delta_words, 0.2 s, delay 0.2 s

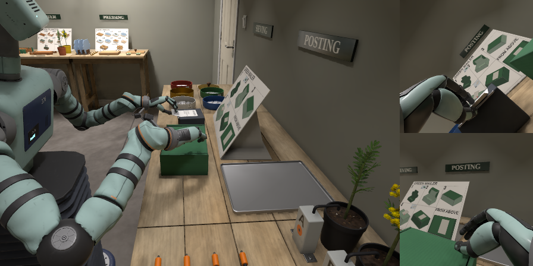R -14 370 719, 19 64 75, 95 -31 2, 13, tips 13 26 105, 17 52 106, 3 52 105. L -110 410 1064, 73 67 11, -66 74 -10, 5, tips 13 -28 104, 18 -46 105, 3 -46 105. Base. Camera 1318, 0 44 90, 100 -1 0

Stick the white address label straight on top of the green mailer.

R right 0 open 1t500500500i500500500m500500500 L up 2 close 5t500493499i500506499m500504500 B500500500
